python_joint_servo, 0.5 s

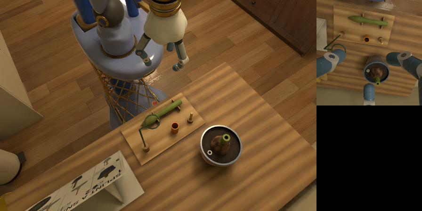R joints -35 0 -36 94 0 86 -67, 421 -4 420, 0 -1 -100, 39 92 -1, 62, tips 0 -46 147, 31 18 147, -31 18 147. Torso joints 582. Base. Camera 700 -198 843, -38 21 -90, 58 82 -5
arm.servo_j([-0.613, -0.002, -0.620, 1.646, -0.006, 1.500, -1.177])
arm.gripper.move(0.062)
arm.move_thumb(0.000, -0.046, 0.147)
arm.move_index(0.031, 0.018, 0.147)
arm.move_middle(-0.031, 0.018, 0.147)
torso.move(0.582)
base.move(0.000, 0.000, 0.000)

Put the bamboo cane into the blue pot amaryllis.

arm.servo_j([-0.627, 0.139, -0.589, 1.719, 0.078, 1.306, -0.883])
arm.gripper.move(0.029)
arm.move_thumb(0.000, -0.025, 0.147)
arm.move_index(0.019, 0.011, 0.147)
arm.move_middle(-0.019, 0.010, 0.147)
